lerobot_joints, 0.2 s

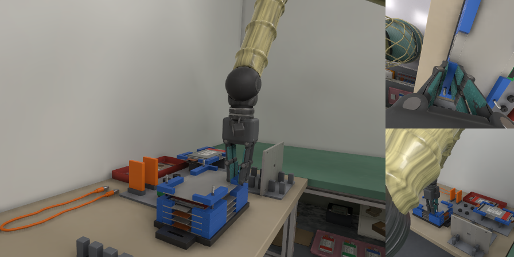R joints 121 10 29 111 -66 -33 -5, 656 -54 930, 0 0 -100, 96 -27 0, 18. Torso joints 773. Base. Camera 596 612 1130, 27 -96 -13, -96 -27 3
{"j1.pos": 120.8, "j2.pos": 10.1, "j3.pos": 28.9, "j4.pos": 110.7, "j5.pos": -65.9, "j6.pos": -33.0, "j7.pos": -5.0, "grip.pos": 16, "t1.pos": 773.4, "forward.pos": 0.0, "left.pos": 0.0, "turn_left.pos": 0.0}

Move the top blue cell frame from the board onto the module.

{"j1.pos": 120.0, "j2.pos": 9.4, "j3.pos": 28.0, "j4.pos": 110.5, "j5.pos": -67.2, "j6.pos": -31.3, "j7.pos": -3.9, "grip.pos": 0, "t1.pos": 773.5, "forward.pos": 0.0, "left.pos": 0.0, "turn_left.pos": 0.0}
